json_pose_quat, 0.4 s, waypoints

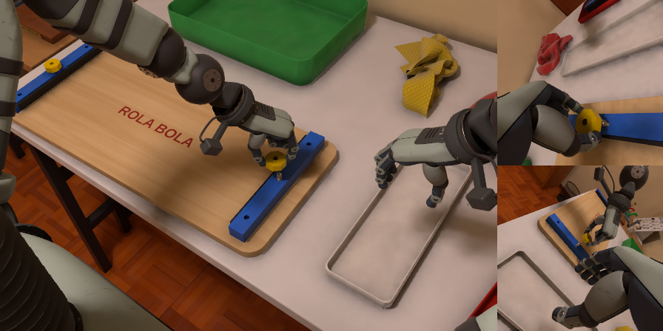R 489 -121 923, 0 1 -100, -2 100 1, 53, tips 12 6 104, 18 72 105, 3 72 105, -10 72 102. L 489 102 847, 0 1 -100, -70 71 0, 17, tips 12 -20 104, 12 -60 105, 5 -38 53, -9 -36 47. Base. Camera 39 -258 1485, 49 45 -75, 61 -79 -8
{"right": {"position": [0.489, -0.121, 0.923], "rotation": [0.001, 0.010, -1.000, -0.003], "gripper": 0.053, "thumb": [0.012, 0.006, 0.104], "index": [0.018, 0.072, 0.105], "middle": [0.003, 0.072, 0.105], "ring": [-0.010, 0.072, 0.102]}, "left": {"position": [0.489, 0.102, 0.847], "rotation": [0.002, -0.380, 0.925, 0.002], "gripper": 0.017, "thumb": [0.012, -0.020, 0.104], "index": [0.012, -0.060, 0.105], "middle": [0.005, -0.038, 0.053], "ring": [-0.009, -0.036, 0.047]}, "base": [0.000, 0.000, 0.000]}

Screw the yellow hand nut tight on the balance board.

{"right": {"position": [0.488, -0.121, 0.923], "rotation": [0.001, 0.010, -1.000, -0.002], "thumb": [0.012, 0.007, 0.104], "ring": [-0.010, 0.073, 0.102]}, "left": {"position": [0.489, 0.097, 0.844], "rotation": [0.003, -0.382, 0.924, 0.001], "gripper": 0.002, "thumb": [0.013, -0.034, 0.100], "index": [0.014, -0.045, 0.101]}}
